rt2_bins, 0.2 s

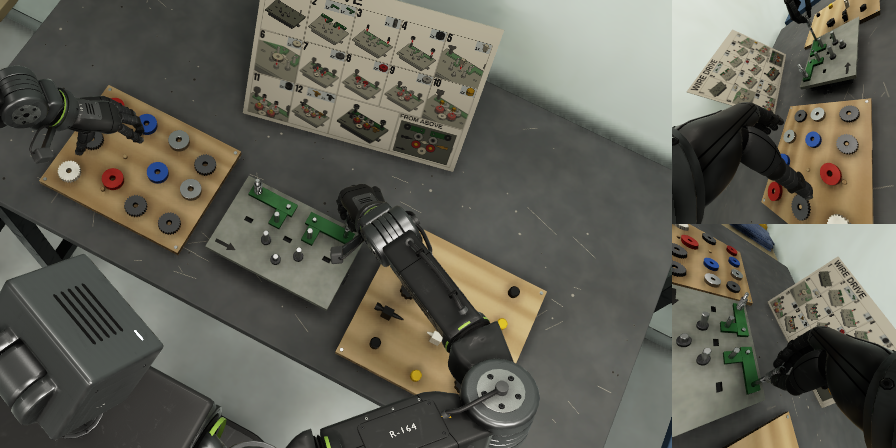R 530 -133 130, 1 2 -100, 71 71 2, 7, tips 12 30 104, 20 49 105, 5 50 105, -9 36 47, -19 35 43. L 450 281 144, 0 0 -100, -71 71 0, 81, tips 13 10 103, 18 -89 104, 3 -90 105, -11 -90 102, -24 -88 86. Base. Camera 34 -251 1396, 35 10 -93, 46 -89 8

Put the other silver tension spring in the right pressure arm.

0 128 128 125 128 128 128 255 128 128 128 128 128 128 128 128 128 128 128 128 128 128 128 128 128 128 128 128 128 0 128 128 128 128 128 128 128 128 128 128 128 128 128 128 128 128 128 128
